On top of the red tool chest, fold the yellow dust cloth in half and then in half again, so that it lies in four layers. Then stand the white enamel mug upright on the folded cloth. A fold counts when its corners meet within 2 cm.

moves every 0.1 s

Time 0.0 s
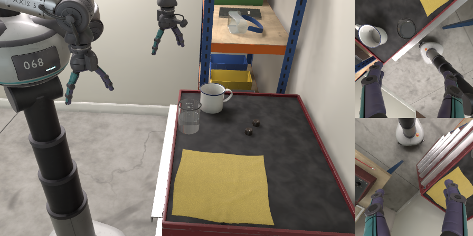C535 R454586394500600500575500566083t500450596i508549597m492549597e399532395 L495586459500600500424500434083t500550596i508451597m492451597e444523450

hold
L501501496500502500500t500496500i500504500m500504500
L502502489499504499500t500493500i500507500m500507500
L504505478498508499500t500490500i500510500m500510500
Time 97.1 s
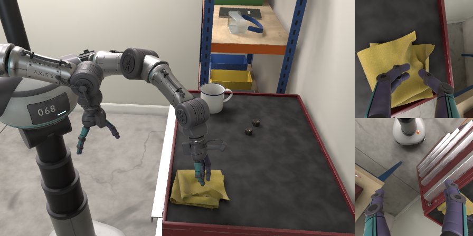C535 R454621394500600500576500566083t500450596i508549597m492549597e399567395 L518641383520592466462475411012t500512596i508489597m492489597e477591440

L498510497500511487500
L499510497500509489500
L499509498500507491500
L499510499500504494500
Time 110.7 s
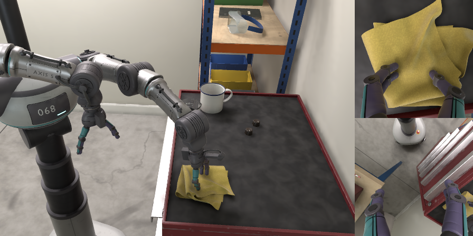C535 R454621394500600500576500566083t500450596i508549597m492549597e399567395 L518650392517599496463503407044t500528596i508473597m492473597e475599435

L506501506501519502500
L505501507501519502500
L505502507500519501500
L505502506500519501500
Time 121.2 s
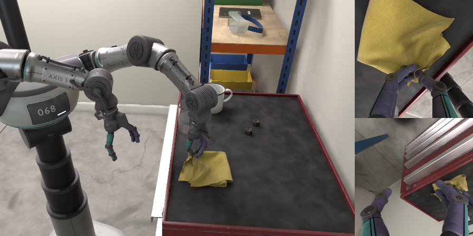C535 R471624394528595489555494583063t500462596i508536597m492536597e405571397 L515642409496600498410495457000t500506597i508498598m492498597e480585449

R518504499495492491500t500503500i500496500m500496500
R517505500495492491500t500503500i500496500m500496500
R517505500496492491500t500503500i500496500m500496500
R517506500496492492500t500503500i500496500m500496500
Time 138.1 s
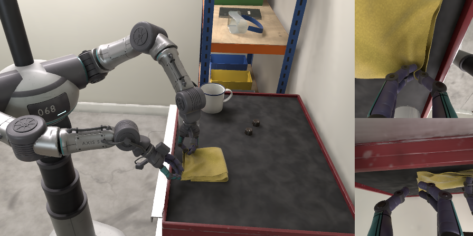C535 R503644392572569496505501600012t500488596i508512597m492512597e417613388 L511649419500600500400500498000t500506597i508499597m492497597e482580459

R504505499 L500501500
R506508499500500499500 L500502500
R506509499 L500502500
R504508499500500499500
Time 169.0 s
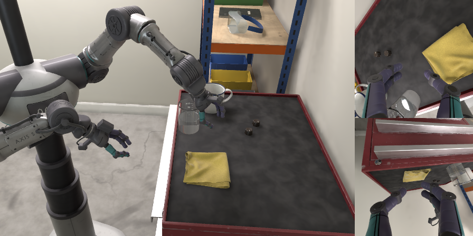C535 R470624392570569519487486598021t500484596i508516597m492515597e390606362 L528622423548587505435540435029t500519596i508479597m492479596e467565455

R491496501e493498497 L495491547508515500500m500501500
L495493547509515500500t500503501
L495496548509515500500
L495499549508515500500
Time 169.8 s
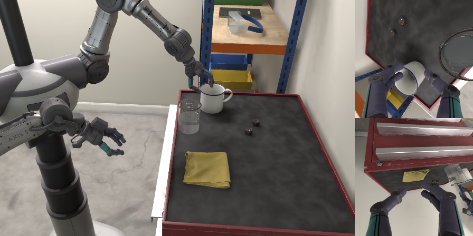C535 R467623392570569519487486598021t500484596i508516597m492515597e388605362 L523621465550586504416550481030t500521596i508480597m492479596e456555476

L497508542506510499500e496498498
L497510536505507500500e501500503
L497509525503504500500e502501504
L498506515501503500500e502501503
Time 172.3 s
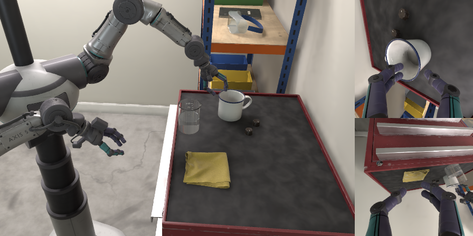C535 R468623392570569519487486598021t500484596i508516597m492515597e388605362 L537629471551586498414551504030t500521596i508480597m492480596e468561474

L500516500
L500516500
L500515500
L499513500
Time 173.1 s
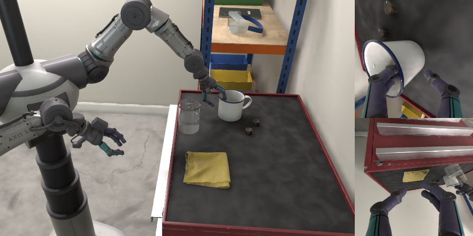C535 R468623392570569519487486598021t500484596i508516597m492515597e388605362 L537639471551586498414551504030t500521596i508480597m492480596e473565474

L500500500
hold
Lt500498500i500502500m500501500
Lt500495500i500505500m500504500
Lt500495500i500505500
Lt500495500i500505500m500504500
Lt500495500i500505500m500504500
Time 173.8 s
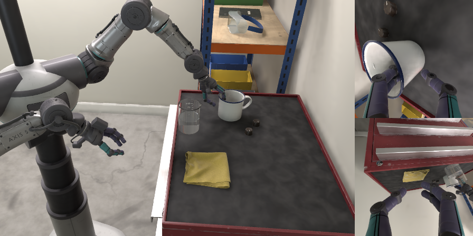C535 R468623392570569519487486598021t500484596i508516597m492515597e388605362 L537639471551586498414551504020t500516596i508484597m492483596e473565474

Lt500495500i500505500m500504500
Lt500495500i500505500m500504500
Lt500495500i500506500m500504500
Lt500495500i500506500m500504500
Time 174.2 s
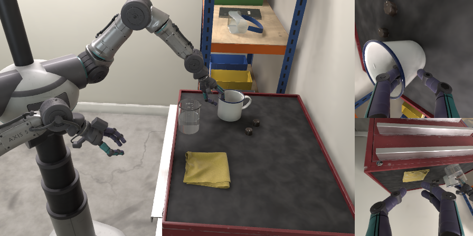C535 R468623392570569519487486598021t500484596i508516597m492515597e388605362 L537639471551586498414551504010t500510596i508489597m492488596e473565474

Lt500495500i500506500m500504501
Lt500495500i500506499m500504500
Lt500499500i500502499m500505500
Lm500506500
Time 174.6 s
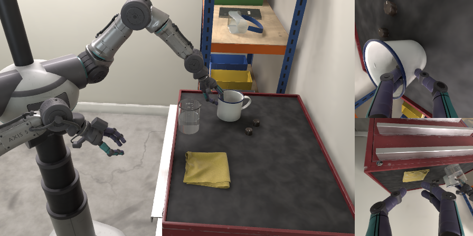C535 R468623392570569519487486598021t500484596i508516597m492515597e388605362 L537639471551586498414551504003t500506597i508492598m492492597e473565474

Lt500500499m500504500
Lt500490496i500509497m500505498
Lt500483491i500514494m500510494
Lt500479486i500518491m500514491
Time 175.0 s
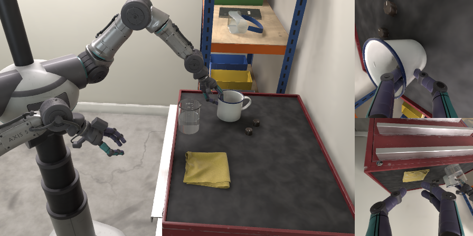C535 R468623392570569519487486598021t500484596i508516597m492515597e388605362 L537639471551586498414551504000t500504596i508494597m492493597e473565474

Lt500481487m500515491
Lt500482489m500516491
hold
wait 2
L499494500
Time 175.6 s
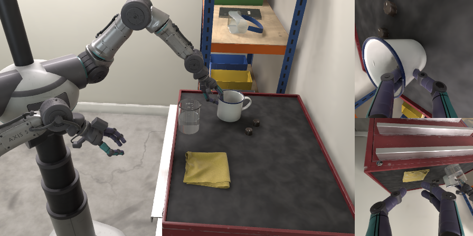C535 R468623392570569519487486598021t500484596i508516597m492515597e388605362 L537639471551586498414551504000t500503595i508494597m492493597e473565474

L499487500
L499478499
L499470497500501499500
L496466490500504499500
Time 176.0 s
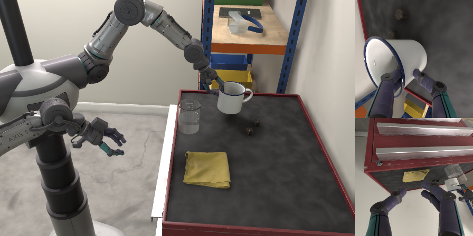C535 R468623392570569519487486598021t500484596i508516597m492515597e388605362 L536629470551586497414552505000t500503595i508494597m492493597e469562473

L493467483500506500500
L490474473500508500500
L487482465500511500500
L485490459500513500500
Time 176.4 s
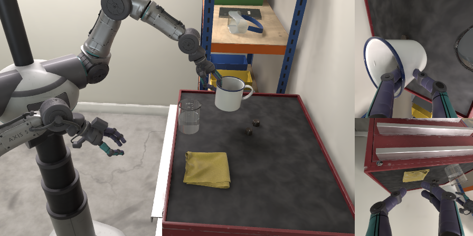C535 R468623392570569519487486598021t500484596i508516597m492515597e388605362 L531619457550586490416551517000t500503595i508494597m492493597e461557471

L484495456500515500500t500484490i500518490m500517490
L483499454500515500500
L483500453500515500500
L483502454500515500500
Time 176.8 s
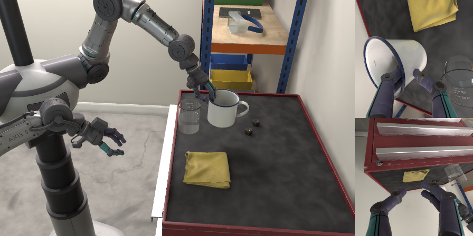C535 R468623392570569519487486598021t500484596i508516597m492515597e388605362 L524619437547586479422551536000t500503595i508494597m492493597e458557465

L484505455499514500500
L484510457499513500500
L485516460500512499500
L488520467500509499500
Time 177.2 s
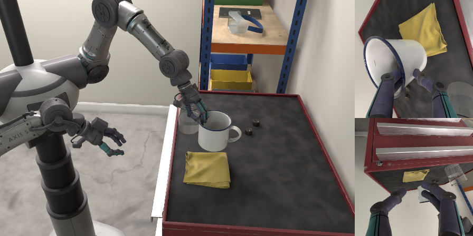C535 R468623392570569519487486598021t500484596i508516597m492515597e388605362 L518624419542586471430551550000t500503595i508494597m492493597e459559458

L491520475500506500500
L494517485499504500500
L497512492
L498506497
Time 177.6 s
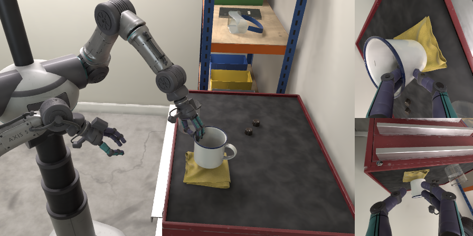C535 R468623392570569519487486598021t500484596i508516597m492515597e388605362 L515631412541586468433552553000t500503595i508494597m492493597e461562453

hold
hold
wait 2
L500501501
L500503501
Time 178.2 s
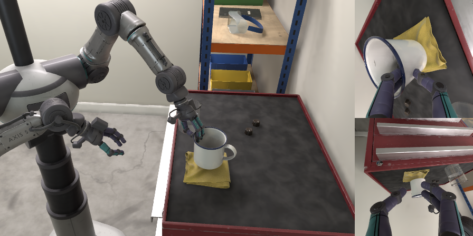C535 R468623392570569519487486598021t500484596i508516597m492515597e388605362 L515631412541586468433552553000t500503595i508494597m492493597e461562453

L500506500t500484491m500518489
L500509500
L500510500
L499510500
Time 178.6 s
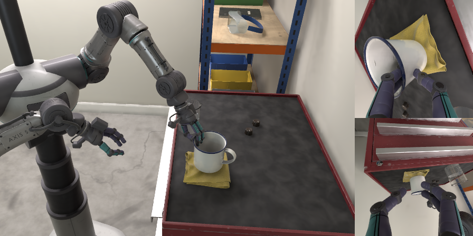C535 R468623392570569519487486598021t500484596i508516597m492515597e388605362 L515635412541586468432552553000t500503596i508494597m492494597e463564452

L499507500
L499505501
hold
L500500500
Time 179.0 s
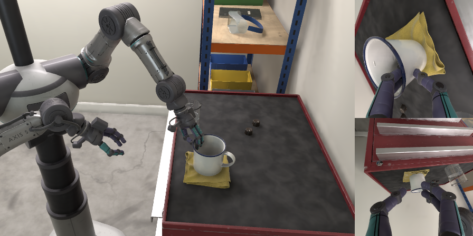C535 R468623392570569519487486598021t500484596i508516597m492515597e388605362 L515638413541586468432552553000t500504596i508494597m492494597e464565452

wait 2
Lt500487493i500513493m500514492
Lt500496498i500505498m500505498
Lt500501500i500499500m500499500
hold
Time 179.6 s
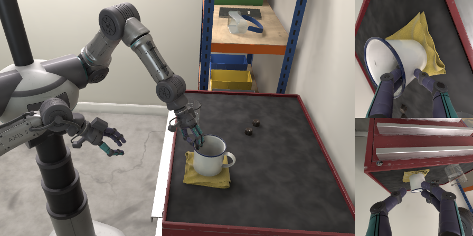C535 R468623392570569519487486598021t500484596i508516597m492515597e388605362 L515638412541586468433552553002t500505596i508492598m492492597e464565452

Lm500499500
Lt500501499i500500499
Lt500503499i500498499m500498499
Lt500508500i500494499m500494499
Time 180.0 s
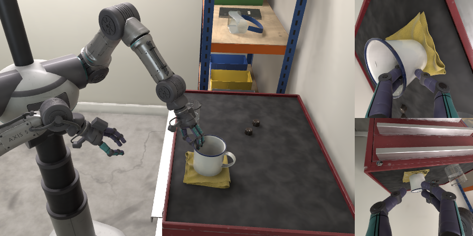C535 R468623392570569519487486598021t500484596i508516597m492515597e388605362 L515638412541586468433552553005t500507595i508491597m492491597e464565452

Lt500511500i500491499m500491500
Lt500511500i500490500m500489500
Li500493500m500493500
Lt500504500i500497500m500497500
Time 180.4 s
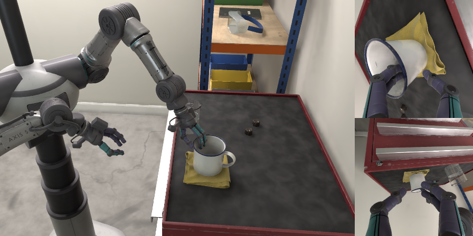C535 R468623392570569519487486598021t500484596i508516597m492515597e388605362 L515638412541586468433552553027t500519596i508481597m492480597e464565452

hold
hold
L500494500
L500488500
L499479501
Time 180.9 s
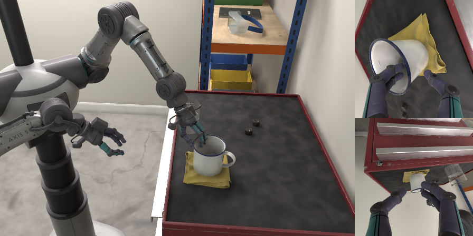C535 R468623392570569519487486598021t500484596i508516597m492515597e388605362 L515635412541585468433552553028t500520596i508481597m492480597e463564452

L497472503
L491469507
L484471513
L476475518
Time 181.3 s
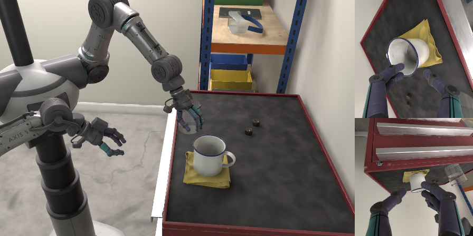C535 R468623392570569519487486598021t500484596i508516597m492515597e388605362 L512623415541585468433552553028t500520596i508481597m492480597e455558457

L472479521
L477484518
L484490512501500501500e474495500
L492495506e481499490
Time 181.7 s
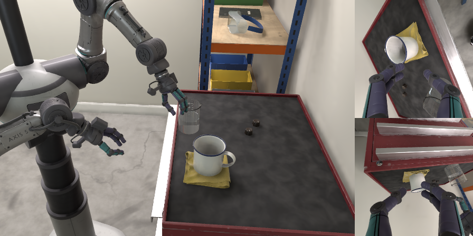C535 R468623393570569519487486598021t500484596i508516597m492515597e388605362 L502616423541586469432551553028t500520596i508481597m492480597e444553463

L498498501500500500500e492500494
hold
hold
hold
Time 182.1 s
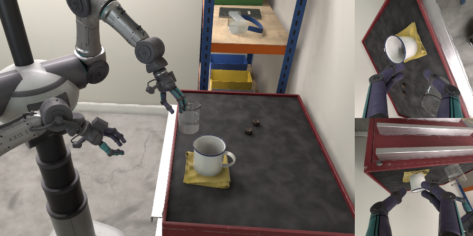C535 R468623393570569519487486598021t500484596i508516597m492515597e388605362 L502616423541586469432551553028t500520596i508481597m492480597e442553462

hold
hold
hold
hold
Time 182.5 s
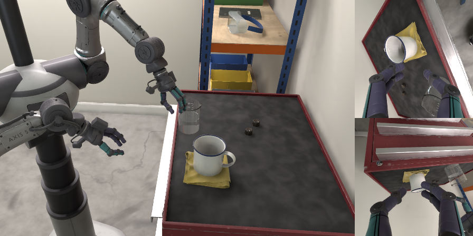C535 R468623393570569519487486598021t500484596i508516597m492515597e388605362 L502616423541586469432551553028t500520596i508481597m492480597e442553462

hold
hold
hold
hold
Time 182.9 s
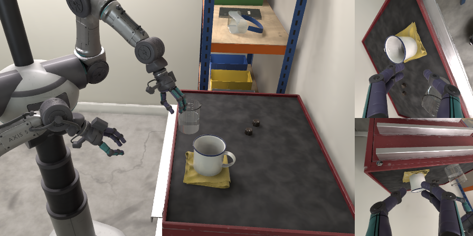C535 R468623392570569519487486598021t500484596i508516597m492515597e388605362 L502616423541586469432551553028t500520596i508481597m492480597e442553462

done
